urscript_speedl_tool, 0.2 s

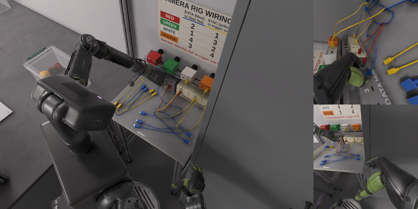R 100 950 313, -44 78 44, 71 0 70, 96, tips 15 -12 123, 21 106 124, 4 106 125, -13 107 122, -28 104 102. L 18 1030 898, 34 82 47, -79 -3 61, 6, tips 18 -29 124, 16 -56 126, 7 -45 62, -10 -43 56, -22 -42 51. Base. Camera 1085, -1 81 58, 100 1 0

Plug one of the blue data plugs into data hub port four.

speedl(in_tool([0.000, 0.000, 0.000, 0.00, 0.00, 0.00]), a=5) # right
rq_move(0) # right
set_thumb([0.000, 0.000, 0.000]) # right
set_index([0.000, 0.000, 0.000]) # right
set_middle([0.000, 0.000, 0.000]) # right
set_ring([0.000, 0.000, 0.000]) # right
set_little([0.000, 0.000, 0.000]) # right
speedl(in_tool([0.000, 0.000, 0.000, 0.00, 0.00, 0.00]), a=5) # left
rq_move(228) # left
set_thumb([0.001, 0.025, 0.001]) # left
set_index([-0.003, -0.018, 0.001]) # left
set_middle([0.000, 0.000, 0.000]) # left
set_ring([0.000, 0.000, 0.000]) # left
set_little([0.000, 0.000, 0.000]) # left
set_base([0.000, 0.000, 0.00])
